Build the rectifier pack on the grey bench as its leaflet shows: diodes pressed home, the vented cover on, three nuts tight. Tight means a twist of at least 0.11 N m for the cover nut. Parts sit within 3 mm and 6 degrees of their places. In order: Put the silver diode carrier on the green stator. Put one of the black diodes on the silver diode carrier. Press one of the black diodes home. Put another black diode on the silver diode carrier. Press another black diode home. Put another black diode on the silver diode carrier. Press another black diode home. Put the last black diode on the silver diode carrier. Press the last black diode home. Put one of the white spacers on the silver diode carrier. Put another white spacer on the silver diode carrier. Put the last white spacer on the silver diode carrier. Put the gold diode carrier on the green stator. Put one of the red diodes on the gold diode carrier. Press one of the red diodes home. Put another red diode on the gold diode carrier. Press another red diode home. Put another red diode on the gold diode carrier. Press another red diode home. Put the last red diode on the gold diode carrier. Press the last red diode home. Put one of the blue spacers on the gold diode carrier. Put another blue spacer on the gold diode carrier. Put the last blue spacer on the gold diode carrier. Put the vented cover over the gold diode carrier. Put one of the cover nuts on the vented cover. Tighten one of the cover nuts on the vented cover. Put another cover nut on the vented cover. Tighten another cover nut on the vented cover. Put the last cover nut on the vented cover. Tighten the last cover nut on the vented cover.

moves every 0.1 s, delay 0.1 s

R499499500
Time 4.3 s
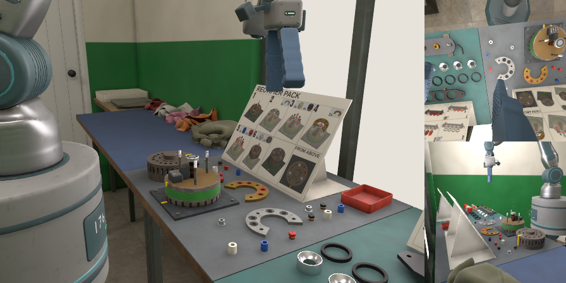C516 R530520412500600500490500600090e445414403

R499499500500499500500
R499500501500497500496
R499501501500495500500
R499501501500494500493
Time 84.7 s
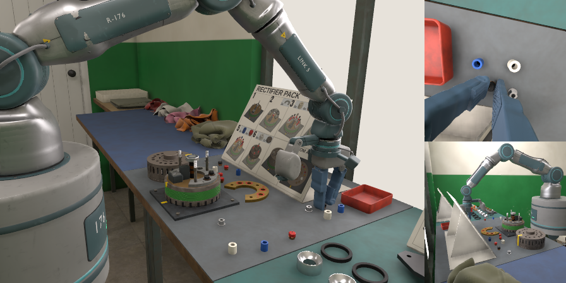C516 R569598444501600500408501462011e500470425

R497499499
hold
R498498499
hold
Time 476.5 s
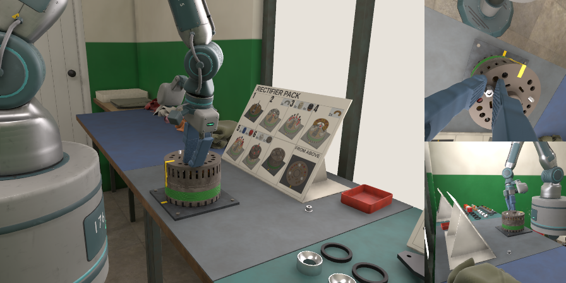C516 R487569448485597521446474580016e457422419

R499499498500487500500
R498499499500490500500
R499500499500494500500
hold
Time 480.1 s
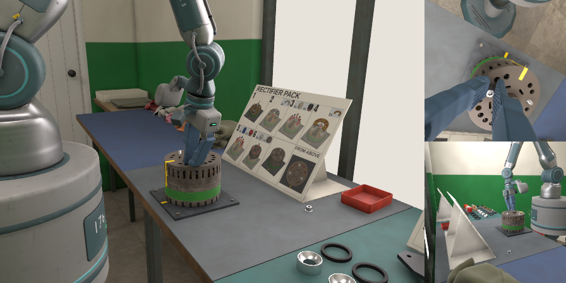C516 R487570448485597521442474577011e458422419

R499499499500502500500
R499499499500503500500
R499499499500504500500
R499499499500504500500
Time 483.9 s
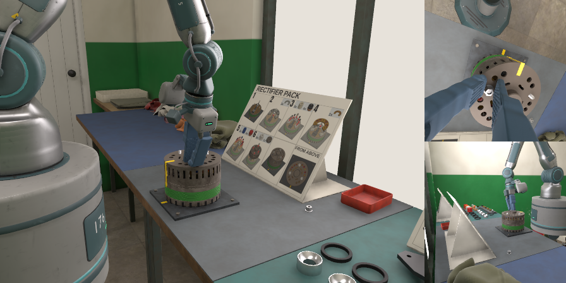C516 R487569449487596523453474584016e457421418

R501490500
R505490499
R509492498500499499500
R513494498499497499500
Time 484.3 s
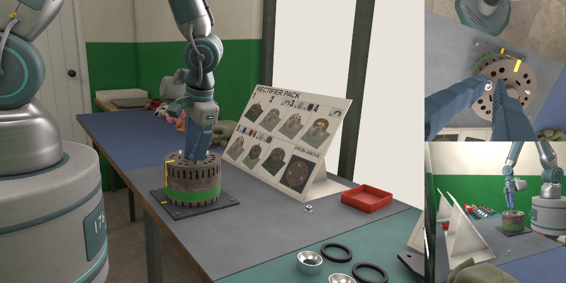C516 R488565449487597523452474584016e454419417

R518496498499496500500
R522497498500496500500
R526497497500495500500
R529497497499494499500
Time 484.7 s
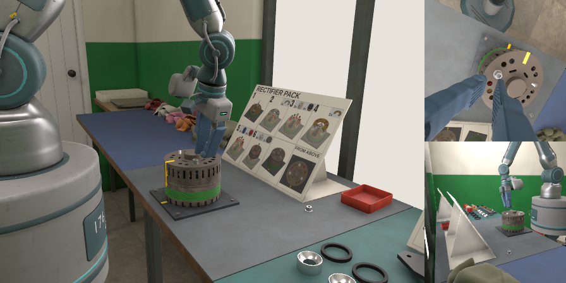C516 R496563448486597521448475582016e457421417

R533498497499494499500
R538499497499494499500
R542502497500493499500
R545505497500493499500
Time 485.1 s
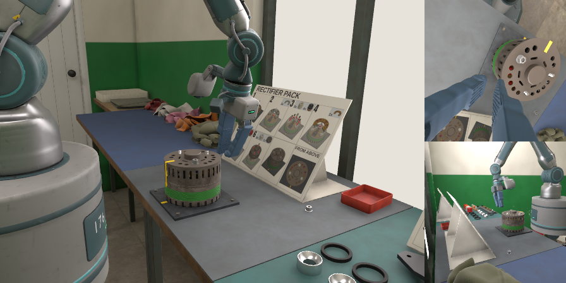C516 R510563447485597519441476577016e464425417

R547508496499493499500
R548511496499492499500
R547514496499492498500
R545517496500493498500
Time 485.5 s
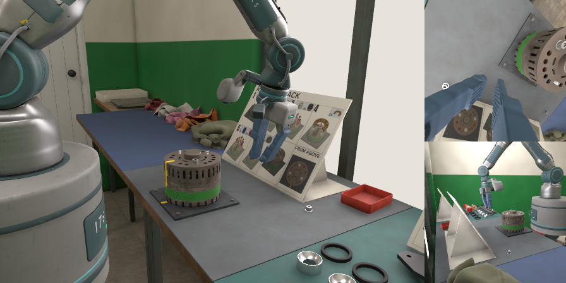C516 R530567445483597516432476570016e477435418

R541519497500493498500
R538521497499493498500
R534521497499494498500
R528521497500494499500
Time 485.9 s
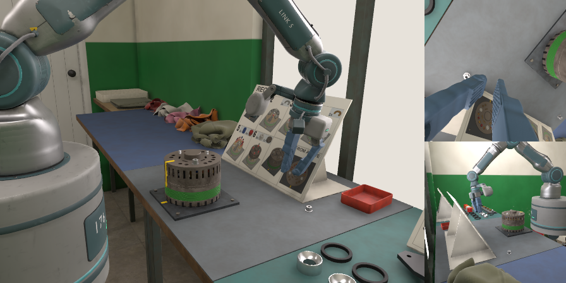C516 R549575444482598514425478562016e489449418

R521521498500494499500
R514522499500495498500
R508520500500496498500
R504518500500496499500
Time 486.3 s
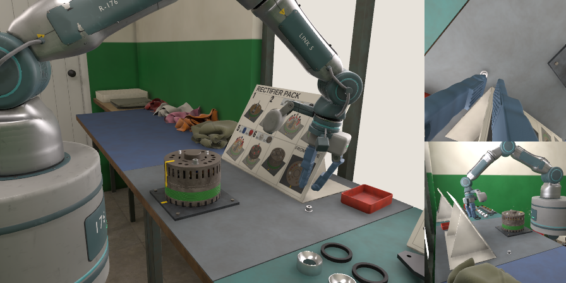C516 R559585443482598512420478555016e497462419

R501515500500497499500
R499514499
R499509499
R499504499
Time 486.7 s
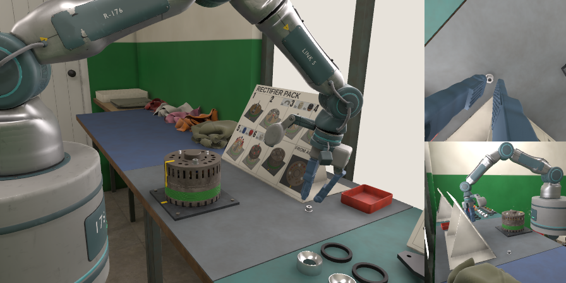C516 R560592443482598511417479552016e500467420

hold
hold
hold
hold
R499500501500499500500
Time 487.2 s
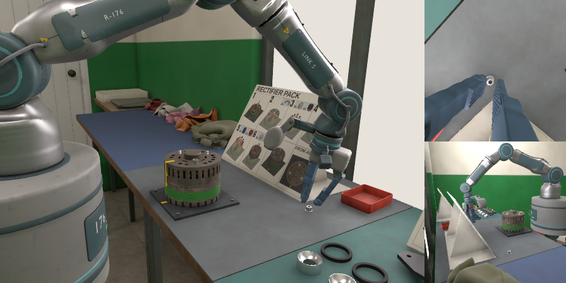C516 R560594443483598511417479552016e500468420

R500501502
R500502503500499500500
R500503502
R499504502500499500500
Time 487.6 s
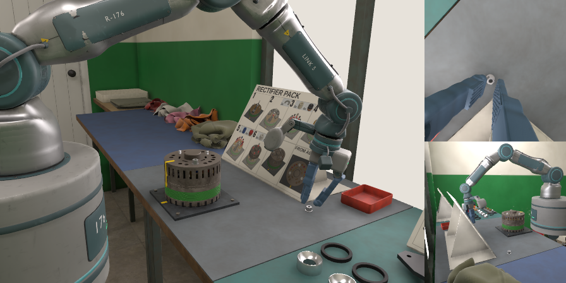C516 R560595444482598511416479551016e500469421

R499504501
R499504500
R499504499
R499504499
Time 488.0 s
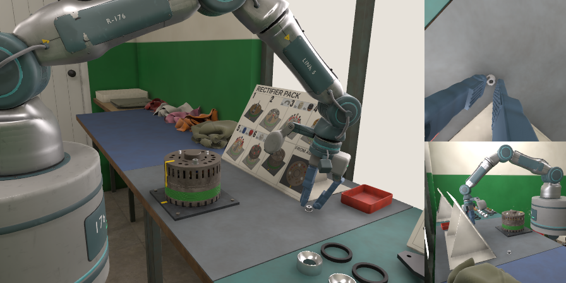C516 R560597445482598510416479550016e501471421

R499503499
R499502499
R499501499
hold
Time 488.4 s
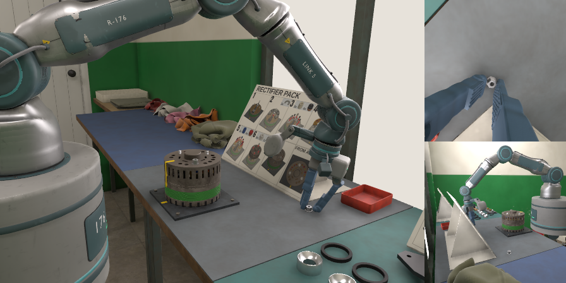C516 R560599444482598510416479550016e502472421

R499500499
hold
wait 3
R500498499500500500496
hold
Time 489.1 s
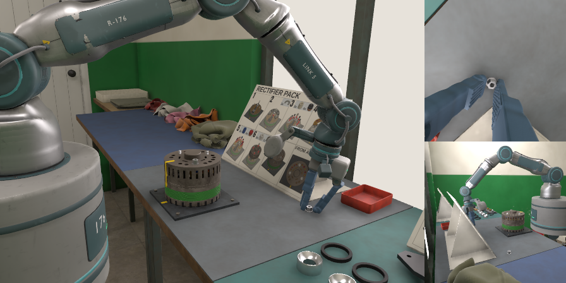C516 R560599444482598510416479550016e502473421

hold
hold
R499499500500500499496
hold
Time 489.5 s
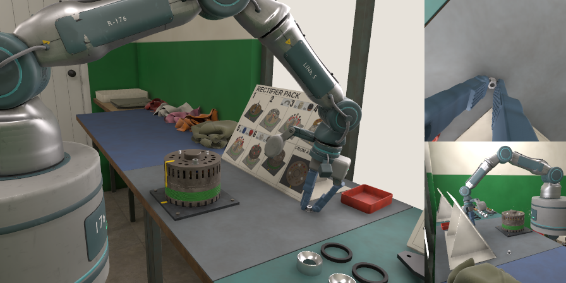C516 R561599444482598510416479550012e502473421

R499499500500500500500
hold
hold
hold
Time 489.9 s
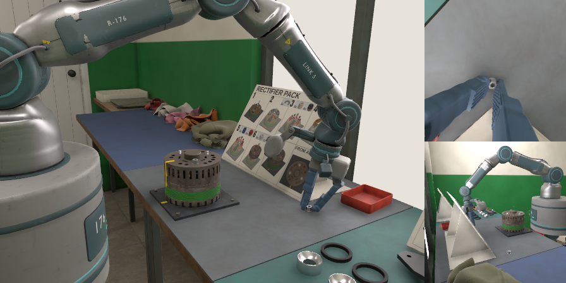C516 R561599444482598510416479550011e502473421

R499498499
R499496499
R498495499
R498494499
hold
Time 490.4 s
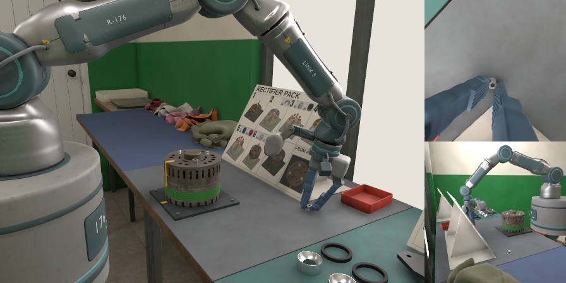C516 R560598444482598510416480550011e502472421

hold
hold
R499493500
R499488500
R499484500500497500500
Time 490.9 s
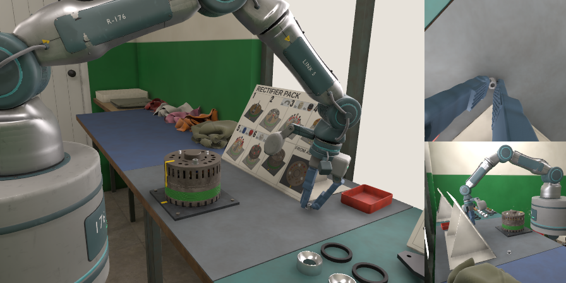C516 R560597444482598510416479550011e501471421

R498484499500494501500
R497481500500493501500
R494478500500492500500
R490475502500491500500
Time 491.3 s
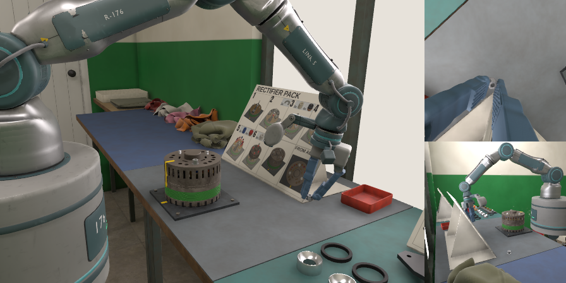C516 R560590444481598509413479545011e499467421

R485473504500491501500
R479474507500490502500
R475474509500489501500
R469474510500488501500
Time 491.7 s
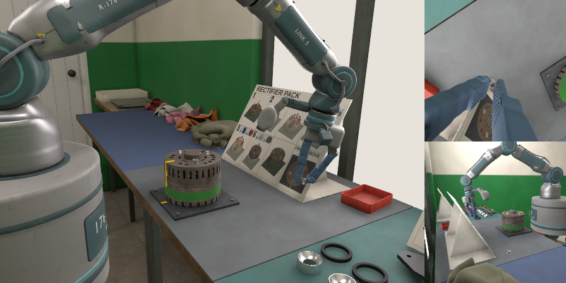C516 R554580446479598507408478532011e494458422

R465474511500487501500
R462476513500487502500
R461478513500487502500
R459481513500486502500
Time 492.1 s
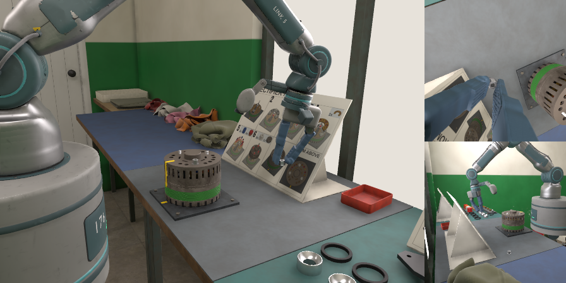C516 R540570451478597503404478514011e485446426

R457483514500486502500
R457487514500487502500
R458490514500487502500
R460494513500488502500
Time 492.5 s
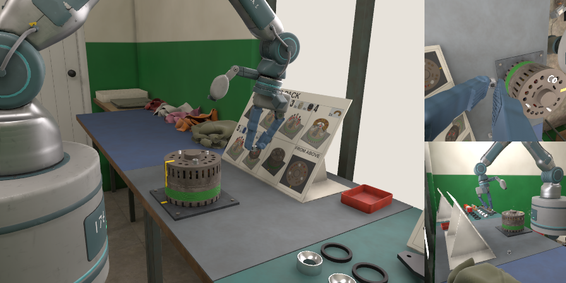C516 R523563458476597498403476495011e474436429

R463497512500489501500
R467499510500489501500
R470500509500490502500
R474501508500491502500
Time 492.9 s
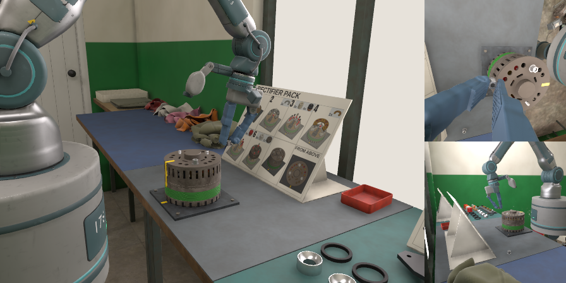C516 R507562464476597493406475478011e465431433

R478501506501492501500
R481501505501492501500
R484502504500494500500
R488505504500496500500
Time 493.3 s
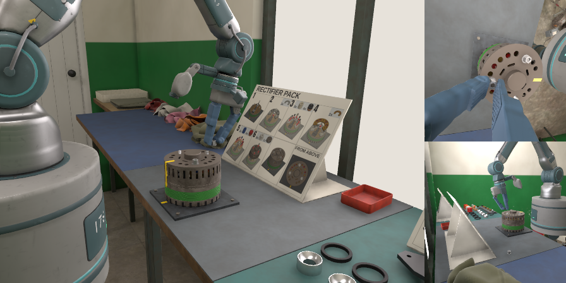C516 R498563467475596491410473466011e461430436

R491506502
R495504500
hold
hold
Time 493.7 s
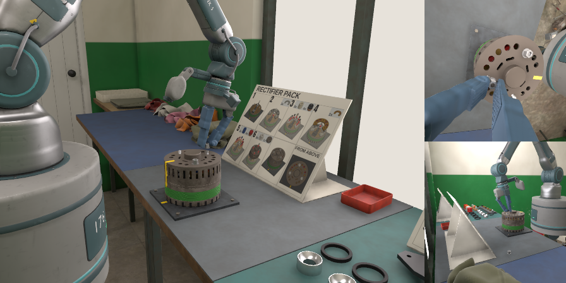C516 R494565468475596489411473463011e461430438

R499499499
R500500499
R500502499
R500502498
R499501498
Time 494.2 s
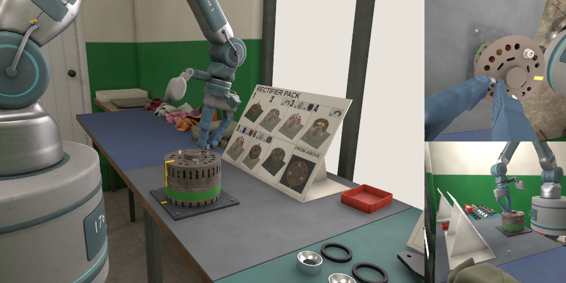C516 R494566468475596490411473463011e461431438

R499500499
hold
hold
hold
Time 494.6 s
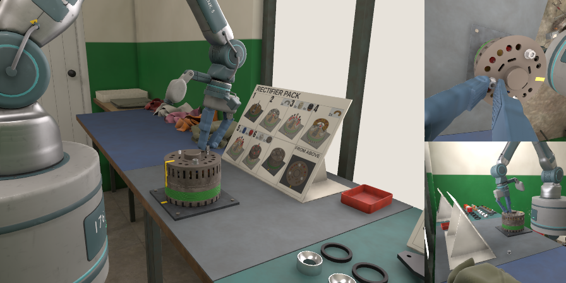C516 R494567468475596490411473463011e462431439

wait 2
R500500499
hold
R499500498
hold
R499500499
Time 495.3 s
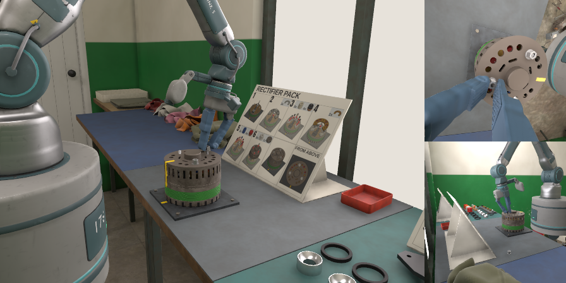C516 R495567468475596490411473463011e462431439

R499500499
R499500499
hold
R499500499
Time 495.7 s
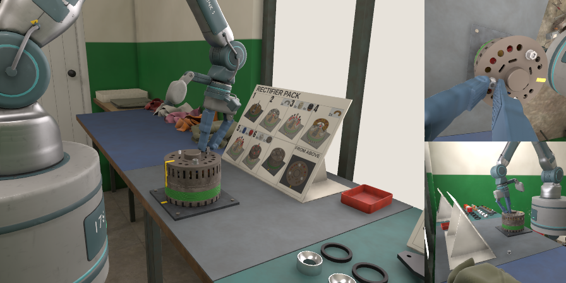C516 R494568468475596490411473463011e462431439

hold
hold
R499500498
hold
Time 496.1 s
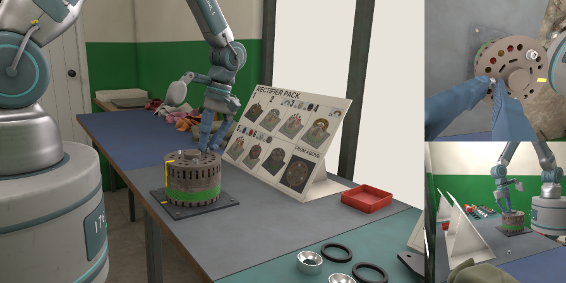C516 R494568468475596490411473463011e462432439

R500500498
R499499499
hold
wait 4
R499499498500504500500
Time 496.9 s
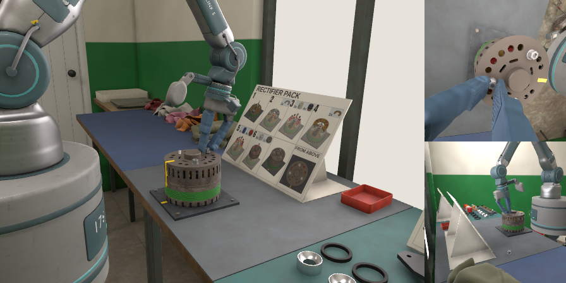C516 R494568468475596490411473463011e462432439

R499499499500508500500
R499499499500512500500
R499499499500514500500
R500499500500515500500
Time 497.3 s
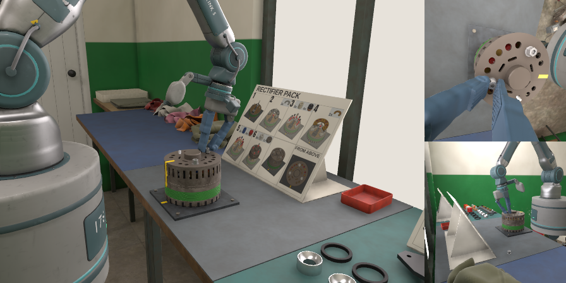C516 R495568469474596492408473472011e463432438

R500499500500516500500
R500499500500516500500
R500499500500515500500
R500499500500515500500
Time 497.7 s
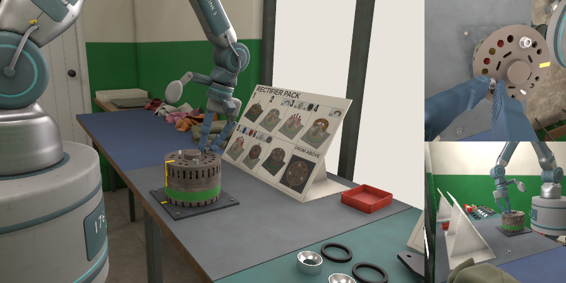C516 R495568469473596498404473494011e463431437

R500499500500516500500
R500499500500516500500
R500499499500515500500
R500499499499515500500
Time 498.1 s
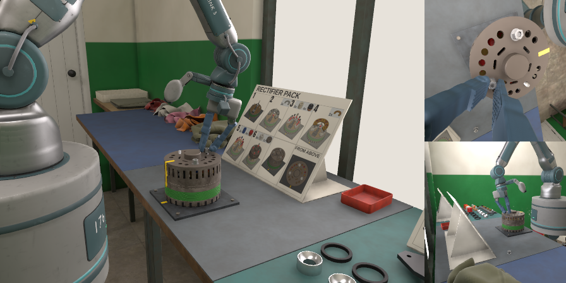C516 R495568470473596505405473516011e464431435

R501499500499515500500
R501499500500515499500
R501499500500516499500
R501499499500516500500
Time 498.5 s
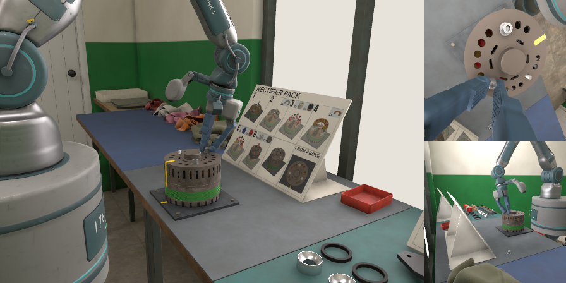C516 R496568470475596510411473537011e463430433

R501499499500515500500
R501499499500515500500
R501499499500515500500
R501499499500515499500
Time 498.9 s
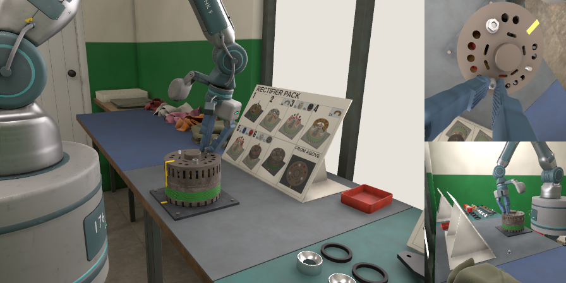C516 R496568470477596515422473557011e463429432

R501499499500515499500
R501499499500515500500
R501499499500515500500
R501499499500515500500
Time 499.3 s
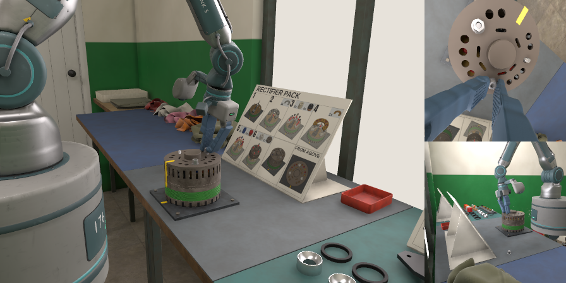C516 R497568470482596520437473573011e462428430

R501499499500516500500
R501499499500516499500
R501499499500515499500
R501499499500515500500
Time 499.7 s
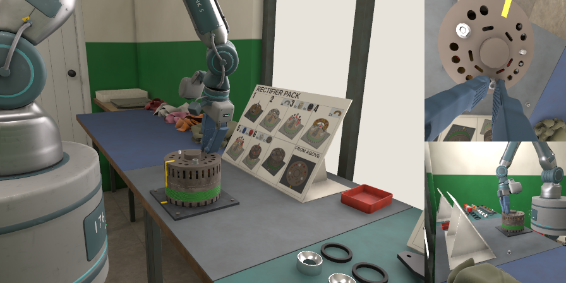C516 R497568470487596524456473585011e461426429

R501499499500515500500
R501499498500515500500
R501499498499515500500
R501499498499515500500
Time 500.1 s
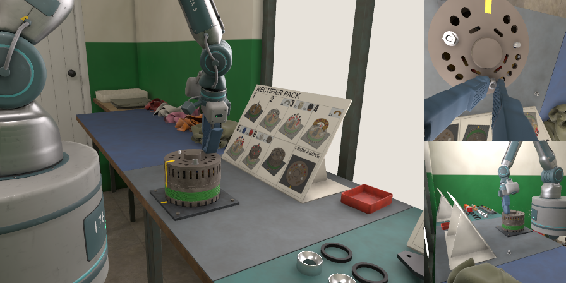C516 R498568470493596526476473593011e459425428

R501499498500515499500
R501499498500513499500
R501499498500509500500
hold
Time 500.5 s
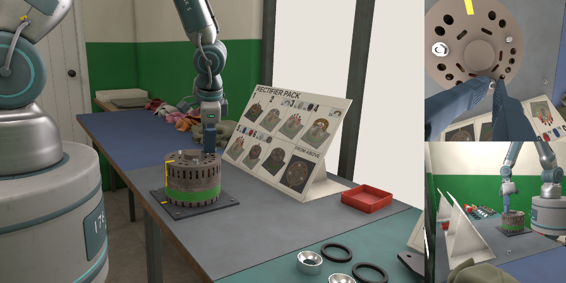C516 R498568470499596527497473596011e457424428

R501499499500501500500
hold
hold
R499499499500500500500
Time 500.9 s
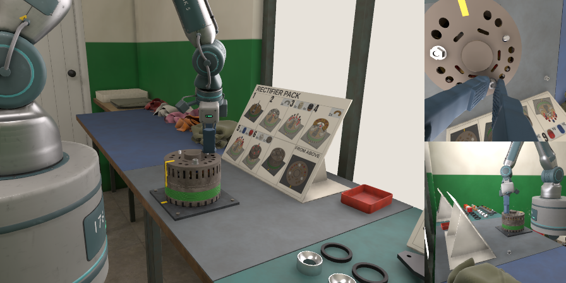C516 R498568470499596527501473596011e457424428

hold
hold
hold
R499499499500500500500
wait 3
R499499499500500500505
R500499499500500499500
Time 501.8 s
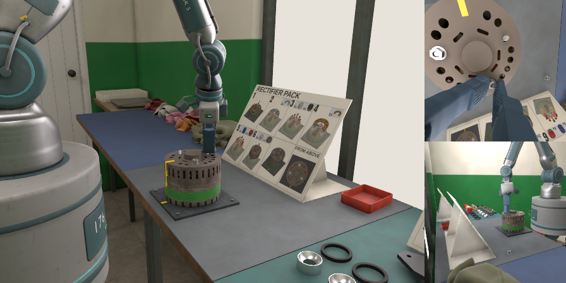C516 R498568470499596527502473596011e457424428

R500499499500499498500
hold
R499499499
R499499500
hold
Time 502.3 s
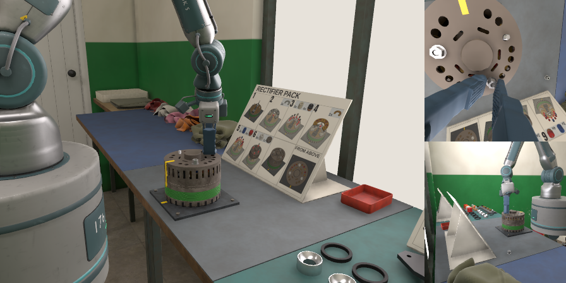C516 R499568470501596527501473596016e457424428

R499498500500496500500
R498498500500491500500
R498498499500486500500
R498499499500483500500
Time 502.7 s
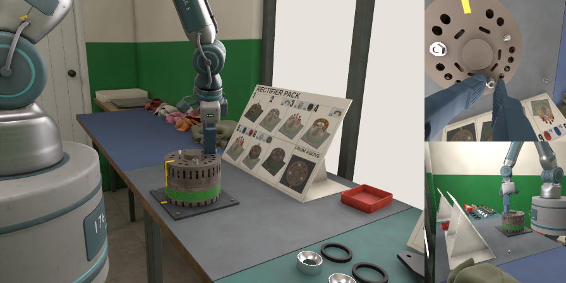C516 R499568470499596526495474596016e457424428

R498499500500482500500
R497499500500482500500
R497498500500481500500
R497498499500481500500
